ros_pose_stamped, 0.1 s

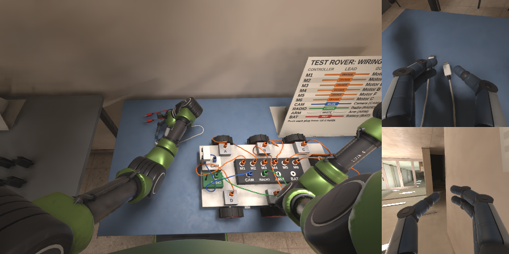R 345 -770 1217, 29 -94 -19, 95 30 -6, 20, tips 0 -19 145, 12 18 146, -12 18 147. L 506 142 846, -50 58 -64, 86 42 -29, 31, tips 0 25 145, 12 -24 146, -12 -24 146. Base. Head -1 60. Camera 100 -4 1647, 50 -1 -87, -3 -100 0
right_pose: {position: {x: 0.3446, y: -0.7697, z: 1.2171}, orientation: {x: 0.440, y: 0.635, z: -0.393, w: 0.500}}
right_gripper: {position: 0.0202}
right_thumb: {thumb_x: 0.0000, thumb_y: -0.0192, thumb_z: 0.1454}
right_index: {index_x: 0.0115, index_y: 0.0179, index_z: 0.1464}
right_middle: {middle_x: -0.0115, middle_y: 0.0184, middle_z: 0.1468}
left_pose: {position: {x: 0.5062, y: 0.1417, z: 0.8461}, orientation: {x: -0.530, y: -0.735, z: -0.100, w: 0.411}}
left_gripper: {position: 0.0315}
left_thumb: {thumb_x: 0.0000, thumb_y: 0.0245, thumb_z: 0.1446}
left_index: {index_x: 0.0115, index_y: -0.0237, index_z: 0.1461}
left_middle: {middle_x: -0.0115, middle_y: -0.0245, middle_z: 0.1461}
base: {forward: 0.0000, left: 0.0000, turn_left: 0.000}
head: {pan: -0.026, tilt: 1.047}

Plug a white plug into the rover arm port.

right_pose: {position: {x: 0.3447, y: -0.7698, z: 1.2170}, orientation: {x: 0.440, y: 0.634, z: -0.393, w: 0.500}}
right_thumb: {thumb_x: 0.0000, thumb_y: -0.0194, thumb_z: 0.1450}
right_index: {index_x: 0.0115, index_y: 0.0182, index_z: 0.1465}
right_middle: {middle_x: -0.0115, middle_y: 0.0190, middle_z: 0.1465}
left_pose: {position: {x: 0.5067, y: 0.1429, z: 0.8252}, orientation: {x: -0.530, y: -0.736, z: -0.097, w: 0.409}}
left_gripper: {position: 0.0166}
left_thumb: {thumb_x: 0.0000, thumb_y: 0.0126, thumb_z: 0.1408}
left_index: {index_x: 0.0115, index_y: -0.0137, index_z: 0.1433}
left_middle: {middle_x: -0.0115, middle_y: -0.0149, middle_z: 0.1437}
